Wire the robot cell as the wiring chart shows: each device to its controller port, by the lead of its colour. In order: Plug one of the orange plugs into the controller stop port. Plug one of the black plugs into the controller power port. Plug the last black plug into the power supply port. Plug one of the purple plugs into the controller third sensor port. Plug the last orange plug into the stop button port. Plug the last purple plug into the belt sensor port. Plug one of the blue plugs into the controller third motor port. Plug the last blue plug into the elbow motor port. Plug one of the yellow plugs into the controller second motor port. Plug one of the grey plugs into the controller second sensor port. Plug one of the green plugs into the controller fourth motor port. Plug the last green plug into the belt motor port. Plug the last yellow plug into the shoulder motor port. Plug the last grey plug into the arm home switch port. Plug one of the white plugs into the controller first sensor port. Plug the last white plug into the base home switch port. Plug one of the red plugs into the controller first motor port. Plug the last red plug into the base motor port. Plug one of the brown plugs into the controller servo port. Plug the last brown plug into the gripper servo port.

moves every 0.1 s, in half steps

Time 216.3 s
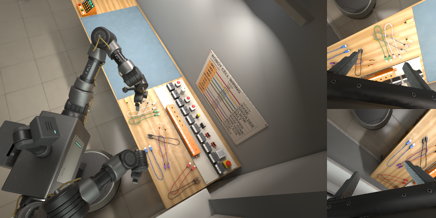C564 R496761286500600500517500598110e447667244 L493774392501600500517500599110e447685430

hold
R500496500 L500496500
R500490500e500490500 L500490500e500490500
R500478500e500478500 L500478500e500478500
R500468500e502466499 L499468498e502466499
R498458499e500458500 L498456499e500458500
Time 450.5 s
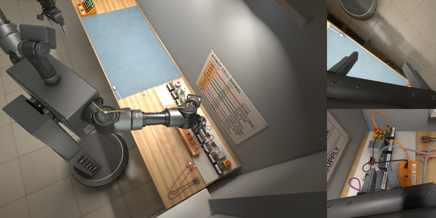C564 R602803353554568451433500426034e551718344 L363734491500600500419500559110e309645467

R443426556501484510500e507420517
R448462549503474516500e504434507
R442488552504466522500e506444498
R427504563505458526500e503464495
R410510578505452526500e500480500
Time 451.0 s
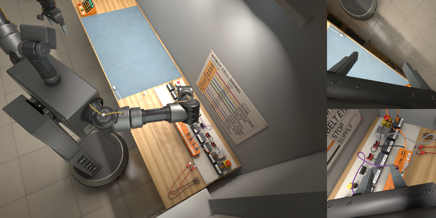C564 R587797366555577467455494411040e552703346 L363734491500600500419500559110e308645467

R395510595506446521500e501488516
R383512605507444517500e492494536
R379514608508444514500e491500546
R378512609510446512500e487504556
R378512609509444508500e482510568
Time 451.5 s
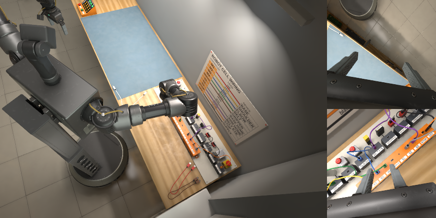C564 R562799388553584494495496400040e551702354 L363734492501600500419500559110e309645467

R378510609509444504500e475514578
R378510611510442499500e468520584
R376508611512444497500e460522591
R376508609510444493500e449526598
R377506607512444490500e439524599
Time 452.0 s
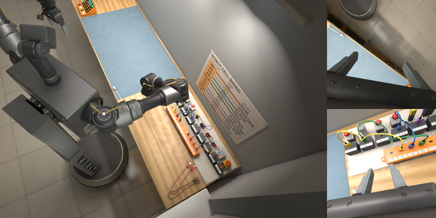C564 R530802417549583528544504410040e542706375 L363734492501600500419500559110e309645467

R378508604511444486500
R382508603511446482500
R390516595511452482500
R405530582511460482500
R427558563510470485500
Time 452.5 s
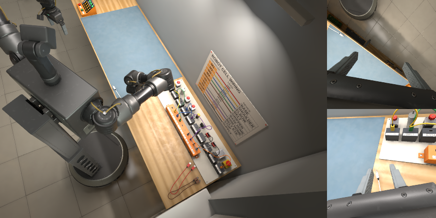C564 R504806439544573553576502435040e525715396 L363734492501600500419500559110e308645466

R447582547507480490500e464574513
R470596525505488494500e485572490
R487594512e496564478
R498574501e500548479
R502548499e500530485
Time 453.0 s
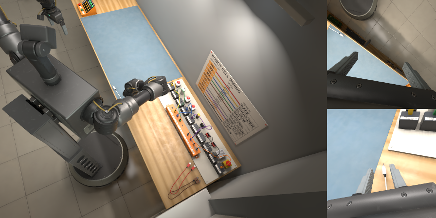C564 R498826445543569558580500441040e519731396 L363734491501600500419500559110e308645467

R501522498e501508496
R501510498500500500500
hold
hold
hold
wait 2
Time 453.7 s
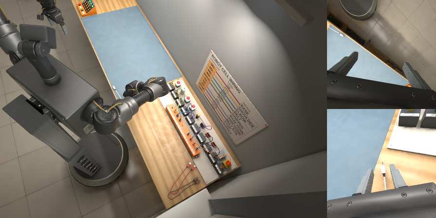C564 R499828444543569558580500441040e519733395 L363734492501600500419500559110e308645467

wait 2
R502502499 L500498500
Re497494503 L500492500e500494500
Re491488505 L500482500e500484500
Re486480508 L500472500e500474500
R499502498e482478509 L499466498e500466500
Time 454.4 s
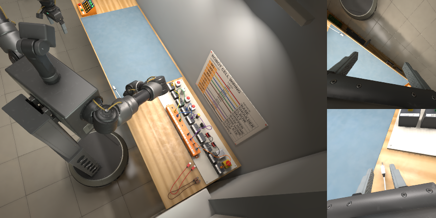C564 R499828444543569558580500441040e518731396 L363731492501600500419500559110e308643467

Re480476510 L499462498e500462500
Re478476509 L499458498e500458500
Re478476509 L500458500e501456502
Re477478507 L500458500e501458502
R498498499e480482504 L500464500e501464502
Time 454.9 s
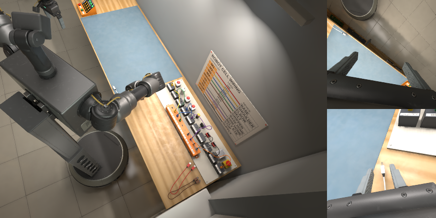C564 R499828444543569558580500441040e512725398 L363721492501600500419500559110e308633467

Re484486503 L500470500e500470500
Re488490501 L500478500e500478500
L500486500
hold
hold
